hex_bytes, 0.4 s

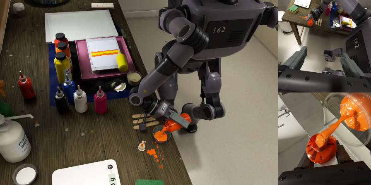R 234 756 534, 87 38 -31, -22 87 45, 52. L 585 459 745, -73 68 -7, -21 -12 97, 94. Camera 826, 7 74 67, 100 -9 0

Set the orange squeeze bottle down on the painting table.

8577FF7AF6509985C88D5800800800800800800000
